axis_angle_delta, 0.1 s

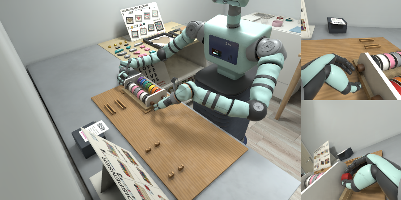R 564 -334 50, -1 98 -21, 99 3 11, 14, tips 13 25 104, 21 50 105, 6 53 106. L 543 -44 50, -17 -74 -65, -96 -1 26, 30, tips 13 -18 104, 20 -61 105, 5 -61 106. Base. Camera 1019 589 704, -44 -65 -62, -80 59 -6

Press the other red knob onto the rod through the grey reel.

right position: 0.0 0.1 0.0; gripper: 0.0; thumb: 0.0 0.1 0.0; index: -0.1 0.0 0.0; middle: 0.0 -0.1 -0.1
left position: 0.0 0.1 0.0; gripper: 3.0; thumb: 0.0 0.0 0.0; index: 0.0 0.1 0.0; middle: 0.0 0.0 0.0
base: 0.0 0.0 0.0
